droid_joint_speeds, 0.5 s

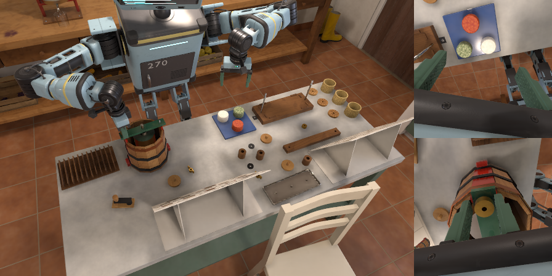R joints 116 63 -91 123 95 -92 -39, 401 -285 217, 0 0 -100, -99 -15 0, 33. L joints 142 53 -104 127 -68 89 46, 367 220 298, 0 0 -100, -42 -91 0, 100. Torso joints 456. Base. Camera 1199 -272 1094, -58 26 -78, 38 93 3

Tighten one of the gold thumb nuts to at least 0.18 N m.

[-0.06, 0.01, 0.07, 0.01, -0.01, -0.02, -2.14, 0.70, -0.01, 0.00, 0.00, 0.00, 0.00, 0.00, 0.00, 0.09, 0.001, 0.000, 0.000, 0.000]
